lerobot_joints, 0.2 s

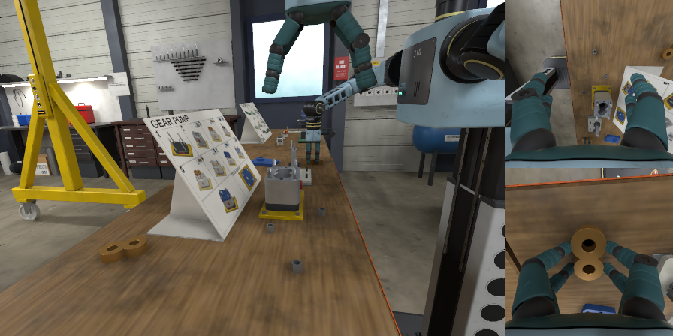R joints 90 85 -114 124 -104 70 136, 354 -337 23, 0 0 -100, 6 100 0, 41, tips 18 -28 130, 19 28 131, -19 28 131, -19 -29 131. L joints 124 79 -95 111 -73 114 34, 379 365 313, 0 1 -100, 100 -2 0, 112, tips 19 66 131, 19 -66 131, -19 -66 131, -19 66 131. Torso joints 755. Base. Camera 395 748 294, 20 -94 -27, -98 -20 -5
{"right_j1.pos": 90.1, "right_j2.pos": 84.7, "right_j3.pos": -113.9, "right_j4.pos": 124.4, "right_j5.pos": -104.1, "right_j6.pos": 70.4, "right_j7.pos": 135.6, "right_grip.pos": 36, "right_thumb_x.pos": 18.5, "right_thumb_y.pos": -28.4, "right_thumb_z.pos": 130.5, "right_index_x.pos": 18.6, "right_index_y.pos": 28.4, "right_index_z.pos": 130.9, "right_middle_x.pos": -18.6, "right_middle_y.pos": 28.2, "right_middle_z.pos": 130.9, "right_ring_x.pos": -18.6, "right_ring_y.pos": -28.8, "right_ring_z.pos": 130.9, "left_j1.pos": 123.5, "left_j2.pos": 79.5, "left_j3.pos": -94.7, "left_j4.pos": 111.3, "left_j5.pos": -73.4, "left_j6.pos": 114.1, "left_j7.pos": 33.7, "left_grip.pos": 100, "left_thumb_x.pos": 18.7, "left_thumb_y.pos": 66.0, "left_thumb_z.pos": 131.1, "left_index_x.pos": 18.6, "left_index_y.pos": -66.2, "left_index_z.pos": 130.9, "left_middle_x.pos": -18.6, "left_middle_y.pos": -65.9, "left_middle_z.pos": 130.8, "left_ring_x.pos": -18.6, "left_ring_y.pos": 66.1, "left_ring_z.pos": 131.1, "t1.pos": 754.8, "forward.pos": 0.0, "left.pos": 0.0, "turn_left.pos": 0.0}

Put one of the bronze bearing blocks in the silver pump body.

{"right_j1.pos": 91.3, "right_j2.pos": 85.8, "right_j3.pos": -112.6, "right_j4.pos": 125.5, "right_j5.pos": -102.9, "right_j6.pos": 72.6, "right_j7.pos": 135.2, "right_grip.pos": 23, "right_thumb_x.pos": 18.6, "right_thumb_y.pos": -7.1, "right_thumb_z.pos": 123.9, "right_index_x.pos": 18.6, "right_index_y.pos": -3.0, "right_index_z.pos": 118.1, "right_middle_x.pos": -18.6, "right_middle_y.pos": -3.1, "right_middle_z.pos": 118.1, "right_ring_x.pos": -18.6, "right_ring_y.pos": 3.8, "right_ring_z.pos": 118.2, "left_j1.pos": 123.6, "left_j2.pos": 79.6, "left_j3.pos": -94.7, "left_j4.pos": 111.4, "left_j5.pos": -73.4, "left_j6.pos": 114.1, "left_j7.pos": 33.7, "left_grip.pos": 100, "left_thumb_x.pos": 18.4, "left_thumb_y.pos": 66.2, "left_thumb_z.pos": 130.8, "left_index_x.pos": 18.6, "left_index_y.pos": -65.9, "left_index_z.pos": 131.6, "left_middle_x.pos": -18.6, "left_middle_y.pos": -66.6, "left_middle_z.pos": 131.1, "left_ring_x.pos": -18.6, "left_ring_y.pos": 66.2, "left_ring_z.pos": 131.0, "t1.pos": 755.1, "forward.pos": 0.0, "left.pos": -0.2, "turn_left.pos": 0.0}
